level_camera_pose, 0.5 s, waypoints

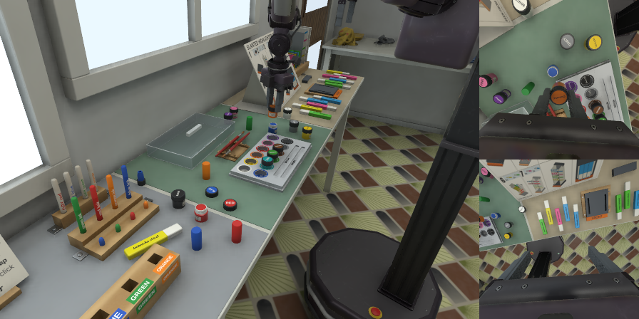R 398 171 1298, 0 100 0, 55 0 83, 110. L 133 413 1030, 0 100 0, 58 0 -82, 33. Base. Camera 529, 2 52 85, 100 -4 0
R599543575500600500555500583110 L533603508500600500558500418033 B500500500

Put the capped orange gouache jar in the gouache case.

R599543574500600500556500583110 L521605474500600500600500508024 B500501500
